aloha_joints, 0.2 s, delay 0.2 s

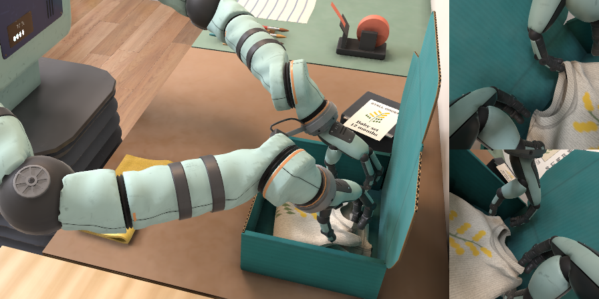R joints 65 38 -48 65 81 -51 -4, 685 -143 65, 22 0 -98, 68 71 15, 36, tips 13 15 104, 18 64 105, 3 63 105. L joints 76 12 -58 52 43 -64 72, 685 -27 54, 18 -2 -98, -97 14 -18, 37, tips 13 -14 104, 18 -64 106, 3 -64 105. Torso joints 226. Base. Camera 657 -693 642, -22 74 -63, 96 28 0
[1.327, 0.216, -1.011, 0.906, 0.744, -1.119, 1.263, 0.46, 0.013, -0.014, 0.104, 0.018, -0.064, 0.106, 0.003, -0.064, 0.105, 1.136, 0.668, -0.833, 1.141, 1.412, -0.896, -0.066, 0.45, 0.013, 0.015, 0.104, 0.018, 0.064, 0.105, 0.003, 0.063, 0.105, 0.226, 0.000, 0.000, 0.000]

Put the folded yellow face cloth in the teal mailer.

[1.337, 0.273, -0.960, 1.053, 0.829, -1.272, 1.281, 0.45, 0.013, -0.015, 0.104, 0.017, -0.064, 0.105, 0.003, -0.064, 0.105, 1.168, 0.759, -0.862, 1.279, 1.384, -0.978, 0.209, 0.45, 0.013, 0.014, 0.104, 0.018, 0.064, 0.105, 0.003, 0.064, 0.105, 0.226, 0.000, 0.000, 0.000]
